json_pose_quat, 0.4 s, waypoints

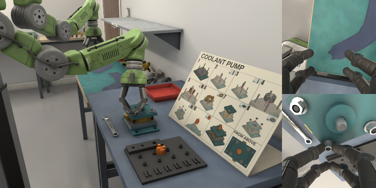R 448 -114 93, -10 -36 -93, 97 -26 0, 8, tips 19 -13 147, 18 12 145, -18 7 144, -18 -6 144. L 295 561 171, 0 0 -100, 92 39 0, 55, tips 19 35 146, 18 -36 146, -18 -35 147, -18 35 146. Base. Camera 369 -899 481, 13 92 -38, 99 -14 -1
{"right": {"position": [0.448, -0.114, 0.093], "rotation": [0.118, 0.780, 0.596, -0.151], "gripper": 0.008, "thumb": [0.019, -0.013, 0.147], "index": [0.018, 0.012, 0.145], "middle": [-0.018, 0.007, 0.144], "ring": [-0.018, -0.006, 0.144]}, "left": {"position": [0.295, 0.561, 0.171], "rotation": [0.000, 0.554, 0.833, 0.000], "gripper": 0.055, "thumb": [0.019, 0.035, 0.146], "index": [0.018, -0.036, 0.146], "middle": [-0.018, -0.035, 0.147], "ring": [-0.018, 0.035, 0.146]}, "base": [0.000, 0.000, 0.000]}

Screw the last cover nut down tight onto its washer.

{"right": {"position": [0.449, -0.116, 0.092], "rotation": [0.127, 0.746, 0.637, -0.146], "gripper": 0.012, "thumb": [0.019, -0.015, 0.147], "index": [0.018, 0.014, 0.146], "middle": [-0.018, 0.009, 0.144], "ring": [-0.018, -0.008, 0.144]}, "left": {"position": [0.296, 0.561, 0.171]}}
